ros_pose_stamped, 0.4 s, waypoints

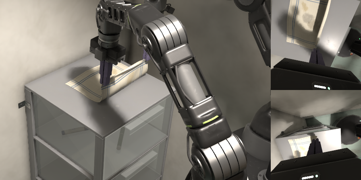R 594 -192 968, 4 1 -100, -100 -6 -4, 2. L 584 41 968, 4 0 -100, -100 -6 -4, 2. Camera -268 972 1794, 51 -65 -56, -75 -65 8
right_pose: {position: {x: 0.5939, y: -0.1920, z: 0.9678}, orientation: {x: -0.727, y: 0.686, z: -0.011, w: 0.016}}
right_gripper: {position: 0.0018}
left_pose: {position: {x: 0.5843, y: 0.0414, z: 0.9678}, orientation: {x: -0.728, y: 0.685, z: -0.013, w: 0.015}}
left_gripper: {position: 0.0020}

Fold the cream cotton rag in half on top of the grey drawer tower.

right_pose: {position: {x: 0.6813, y: -0.1882, z: 0.9570}, orientation: {x: -0.724, y: 0.683, z: -0.068, w: 0.073}}
right_gripper: {position: 0.0011}
left_pose: {position: {x: 0.6720, y: 0.0457, z: 0.9562}, orientation: {x: -0.725, y: 0.682, z: -0.068, w: 0.074}}
left_gripper: {position: 0.0000}
